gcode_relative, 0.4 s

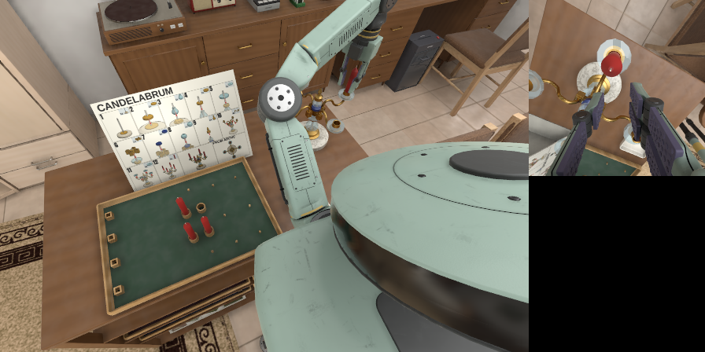R 679 -279 251, 0 3 -100, -84 -54 -2, 32. Base. Camera 112 205 763, 52 -19 -83, -33 -94 2

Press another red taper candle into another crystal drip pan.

G91 G1 X-41.9 Y81.6 Z-9.5
